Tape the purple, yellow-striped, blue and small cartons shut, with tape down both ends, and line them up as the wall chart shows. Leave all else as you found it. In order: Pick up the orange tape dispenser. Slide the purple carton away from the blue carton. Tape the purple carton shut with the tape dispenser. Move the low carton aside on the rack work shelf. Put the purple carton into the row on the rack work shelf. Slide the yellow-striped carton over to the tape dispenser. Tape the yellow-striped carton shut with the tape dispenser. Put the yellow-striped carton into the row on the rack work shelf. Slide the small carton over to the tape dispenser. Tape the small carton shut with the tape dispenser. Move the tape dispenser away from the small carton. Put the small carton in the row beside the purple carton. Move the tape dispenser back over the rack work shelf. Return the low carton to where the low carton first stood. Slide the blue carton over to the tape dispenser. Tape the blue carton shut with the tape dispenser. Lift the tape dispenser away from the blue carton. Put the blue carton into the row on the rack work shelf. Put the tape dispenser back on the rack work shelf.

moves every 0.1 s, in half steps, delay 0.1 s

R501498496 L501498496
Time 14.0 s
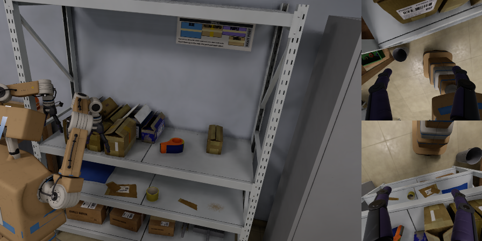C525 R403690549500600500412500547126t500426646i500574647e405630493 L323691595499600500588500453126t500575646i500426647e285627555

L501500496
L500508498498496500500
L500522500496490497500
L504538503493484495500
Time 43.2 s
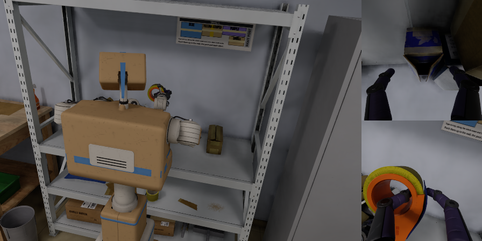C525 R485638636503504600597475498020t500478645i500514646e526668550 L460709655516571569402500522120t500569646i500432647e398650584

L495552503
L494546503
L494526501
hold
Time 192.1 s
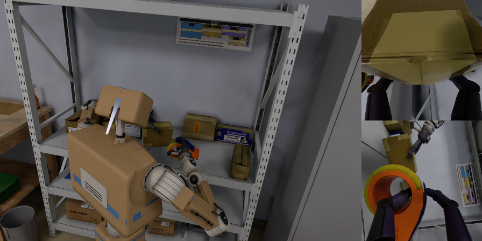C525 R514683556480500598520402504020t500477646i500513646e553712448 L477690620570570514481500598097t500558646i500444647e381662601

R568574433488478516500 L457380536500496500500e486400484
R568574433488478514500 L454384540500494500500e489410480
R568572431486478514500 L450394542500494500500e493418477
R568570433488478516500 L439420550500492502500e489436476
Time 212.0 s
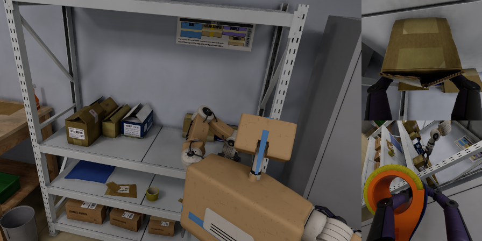C525 R673718479445509583538414534019t500478645i500514646e691695368 L590722587521570568404500529097t500558646i500444647e538639552

L418498539500510500500e363550510
L420498541500510500500
L431498547500512500500
L445498551502514500500e406538477
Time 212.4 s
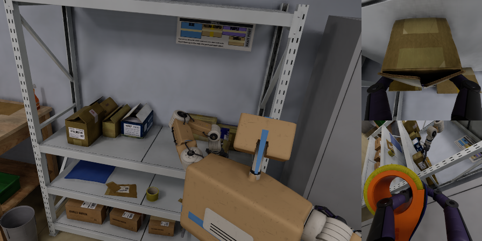C525 R673718479445509583538414534019t500477645i500514646e690695368 L574722596526571566407501535097t500558646i500444647e509648554

L458498553502514500500e432534479
L471498551500512500500
L480496542500510500500
L486496530502510500500
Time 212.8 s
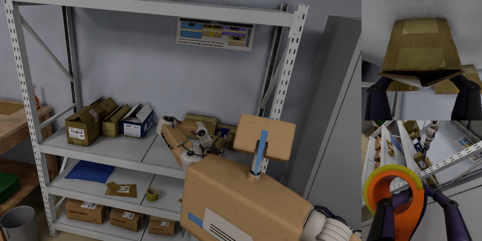C525 R673718480445509583538414534019t500478645i500514646e691695368 L566722607532571563410501544097t500558646i500444647e493654549

L491496521
L494498511
L497498504500502500500
hold
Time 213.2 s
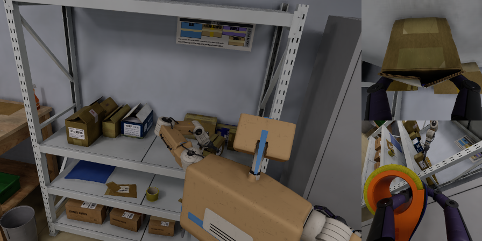C525 R673718480445509583538414534019t500478645i500514646e691695368 L564722612534570562412501548097t500558646i500444647e491656548

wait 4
L501496496
hold
hold
hold
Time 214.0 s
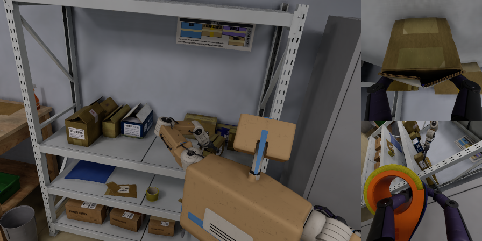C525 R673718480445509583538414534019t500478645i500514646e691695368 L564722611535570562412501548097t500558646i500444647e491656548

L508498517
L517498537
L520498545
L516496543
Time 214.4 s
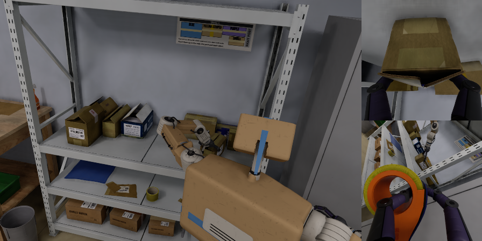C525 R673718479445509583538414534019t500478645i500514646e691695368 L567722617535570562412501548097t500558646i500444647e494655550

L515496536
L514496530
L513496526
L511496526
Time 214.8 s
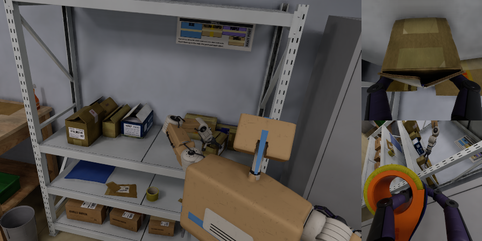C525 R673718480445509583538414534019t500478645i500514646e691695368 L570722625535571562412501548097t500558646i500444647e501655552

L509498523
L507498521
L503498521e525496506
L505498521
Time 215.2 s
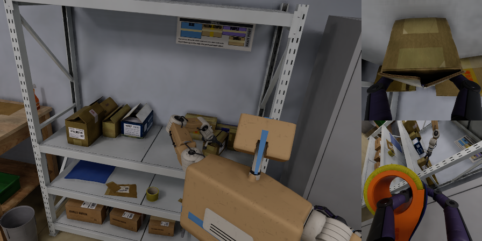C525 R673718479445509583538414534019t500478645i500514646e691695368 L572722630535571562413501548097t500558646i500444647e506655554

L503498523
L503498521
L503498521
L503498519
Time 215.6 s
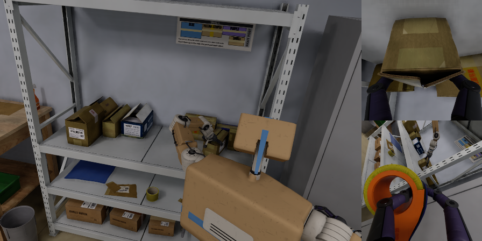C525 R673718479445509583538414534019t500478645i500514646e691695368 L573722635535571562413501549097t500558646i500444647e510654555

L500496512
hold
hold
L501498504
Lt500487501i500522500
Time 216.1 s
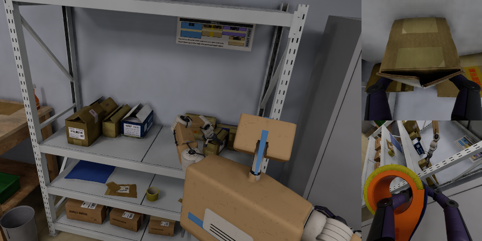C525 R673718479445509583538414534019t500478645i500514646e691695368 L574722636535571562412501548097t500557646i500443646e513655555

L500498500t500496501i500508501
L501498496t500501500i500499500
Ri500462475 Lt500503500i500497500
L499492496t500504500i500495500
L499474496t500511500i500488500
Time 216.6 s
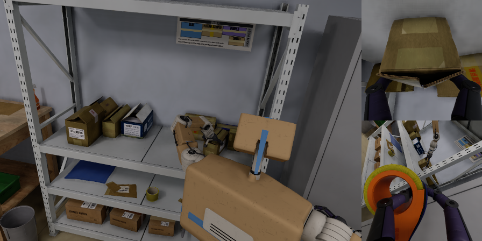C525 R673719480445509583538414534019t500477645i500514646e691695368 L574722636535571562412501548102t500559646i500441646e512655555

L500450498i500490500
L500436500i500495500
L499428504t500501500
L501416508
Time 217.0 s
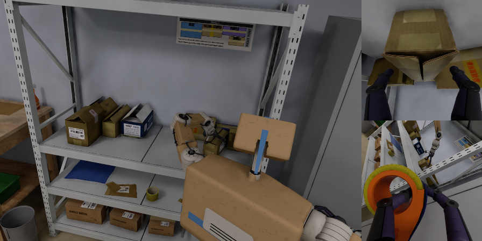C525 R673718480445509583538414534019t500477645i500513646e690695368 L574714636535570562412501548123t500570646i500430646e511651555

L503412510
L501442506e523470497
L500476502
hold
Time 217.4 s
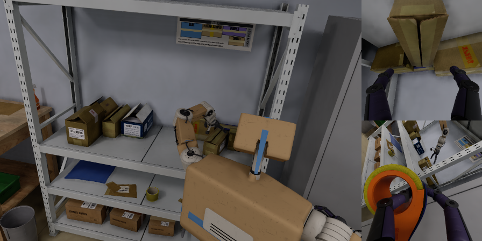C525 R673718480445509583538414534019t500477645i500513646e690695368 L574699638535570562412501548122t500569646i500431646e514644554

hold
hold
hold
L453500491496486501500t500487500i500513500
L407504487490474501500
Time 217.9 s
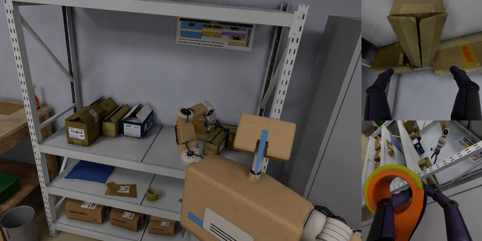C525 R673718480445509583538414534019t500477645i500513646e690695368 L574698639535570562412500548122t500569646i500431646e514644554

L387504486488470500500i500512500
L387504488486468502500t500495500i500512500
L391504487486468502500t500496500i500513500
L393504487486468502500t500496500i500513500
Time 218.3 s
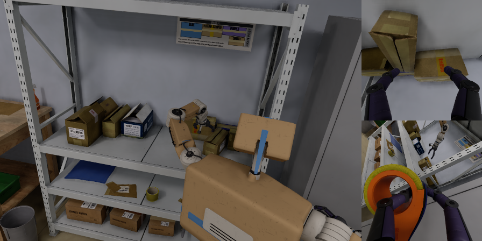C525 R673718479445509583538414534019t500477645i500513646e690695368 L553700636521576562404503529094t500556646i500446646e504644552

L387504486486468502500t500494500i500512500
L387504486486468502500t500492500i500512500
L391504487486468502500t500491500i500512500
L391504487485468504500t500491500i500512500e497490495
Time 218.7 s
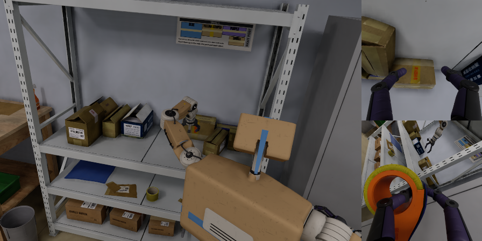C525 R673718480445509583538414534019t500477645i500513646e691695368 L529702634507582557400505506072t500549646i500461646e496645549

L389504487485468504500t500492500i500512500
L389502487486468502500t500489500i500512500
L387502486486468502500t500488500i500512500
L396502490487470504500t500488500i500512500
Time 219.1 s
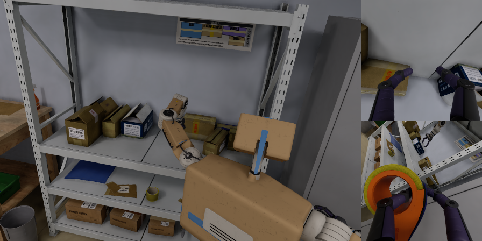C525 R673718480445509583538414534019t500477645i500513646e691695368 L505703631494588547402503482047t500538646i500475646e494644548

L434500493494480503500t500488500i500511500
L478496495t500488500i500505500
L497494495500498502500t500487500i500504500
Lt500496500
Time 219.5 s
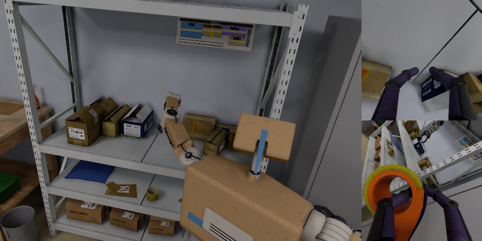C525 R673718480445509583538414534019t500477645i500513646e691695368 L491704630487590541405501469019t500522646i500487647e498644549

Lt500494497i500513495
Lt500496500i500501500
Lt500491497i500509496
Lt500486494i500516491
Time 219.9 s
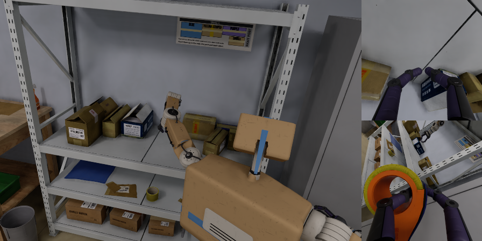C525 R673718480445509583538414534019t500477645i500513646e691695368 L490704630487590541405500468003t500514645i500494644e499644550

L503496494t500499500i500500501
Lt500503502i500493503
hold
hold
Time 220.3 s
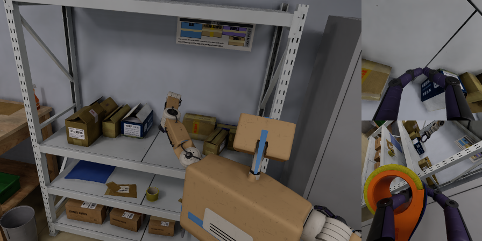C525 R673718480445509583538414534019t500477645i500513646e691695368 L491704630487590541405500468000t500510645i500494645e498644549

hold
R500486498e497498504 L500488498e509496505
R500470498e491488505 L500470498e511484508
R499454496e489476505 L501454496e511470506
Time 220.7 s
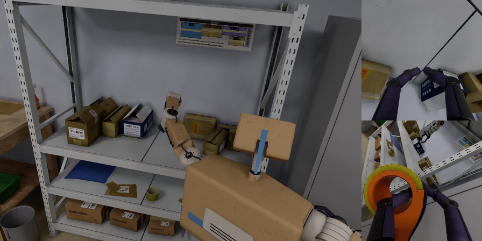C525 R673718480445509583538414534019t500477645i500513646e690695368 L491703630487590541405500468005t500512646i500490646e499643550

R499446496e491470505 L499448494e513464506
R499446496e493470505 L501446494e517462506
R500450498e493472507 L501452496e515462506
R500464498e493474509 L501464496e506470503
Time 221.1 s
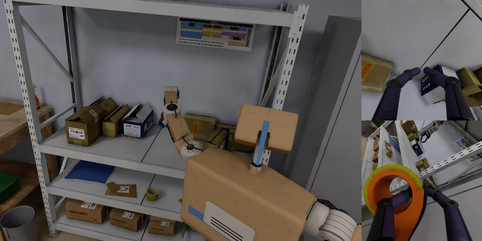C525 R673707480446509583538414534019t500477645i500513646e688689368 L491693630487590541405500468005t500512646i500490646e500636551

R500482498e492488511 L501480496e500486502
hold
hold
L501496496
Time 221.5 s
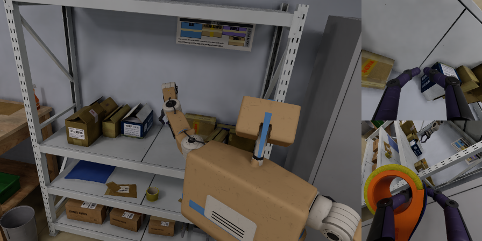C525 R673703480445509583538414534019t500477645i500513646e687686369 L491689630487590540405500468005t500512646i500490646e500632551

hold
hold
B502503494
B505508481
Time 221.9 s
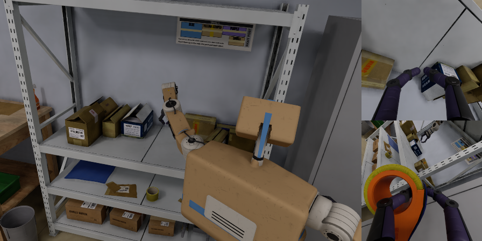C525 R673703480446509583538414534019t500477645i500513646e687686369 L491689630487590541405500468005t500512646i500490646e500632551

B508514466
B512520454
B515524443
B518527434
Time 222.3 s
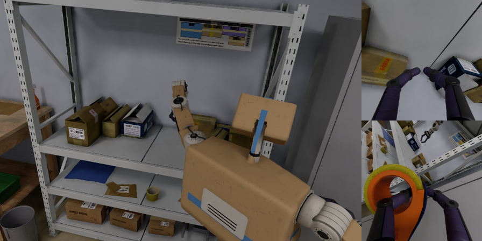C525 R676703476455509589541414530019t500477645i500513646e679686366 L511689646491590542402500479005t500512646i500490646e510632563

B519530429
R499496496 B520531426
B520531426
B518529432
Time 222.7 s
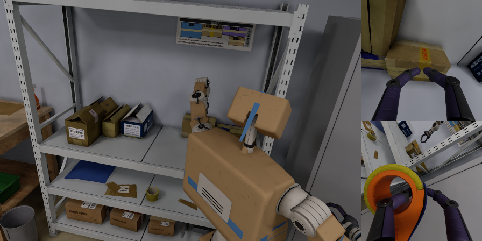C525 R679703468475509596547414520019t500477645i500513646e659686360 L554689669500590543400500500005t500512646i500490646e535632588

B516526439
B514522447
B511517461
B507511475
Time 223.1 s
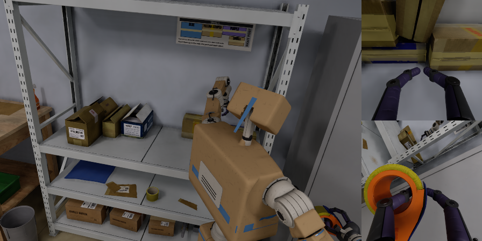C525 R680703462492509599549414512019t500477645i500513646e641686358 L592689681507591542401500517005t500512646i500490646e560632605

B503505488
hold
hold
hold
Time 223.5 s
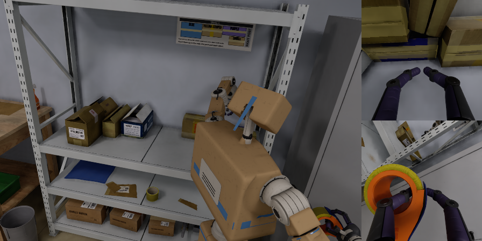C525 R680703460495509599550414510019t500477645i500513646e636686358 L599689682509590542402500520005t500512646i500490646e567632609

hold
hold
hold
hold
hold
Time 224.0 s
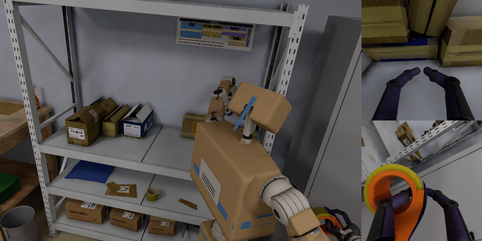C525 R680703460495509599550414511019t500477645i500513646e637686358 L599689682509590542402500520005t500512646i500490646e567632609

L499500496
L496514497
L494528499
L492532499
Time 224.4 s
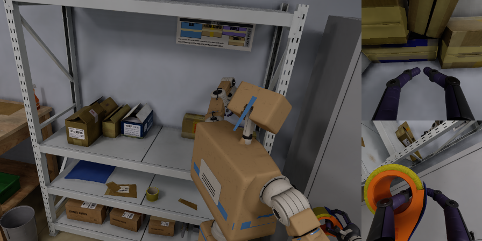C525 R680703460495509599550414511019t500477645i500513646e637686358 L599691682509590542402500520005t500512646i500490646e567633609

L494528499
L494520497
L496510497
L498502498
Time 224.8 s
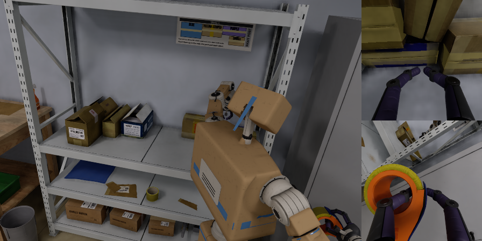C525 R680703460495509599550414511019t500477645i500513646e637686358 L598698683509590542402500520005t500512646i500490646e564637610

hold
hold
hold
L497524492
L497550490
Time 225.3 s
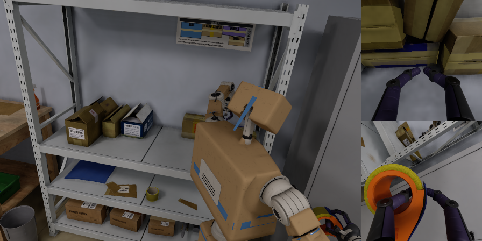C525 R680703460495509599550414511019t500477645i500513646e637686358 L598698683509590542402500520005t500512646i500490646e564638610

L499558492
L501550492
L499538492
L499528494
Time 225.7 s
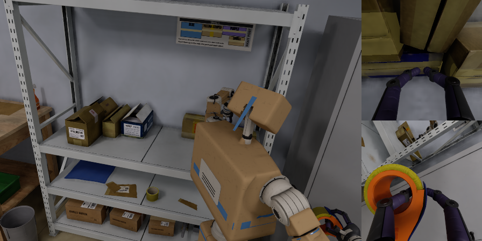C525 R680703460495509599550414511019t500477645i500513646e637686358 L598710682509590542402500520005t500512646i500490646e561644611

L499522496
L498520498
L494512499t500500501
L490512501t500499500i500503499
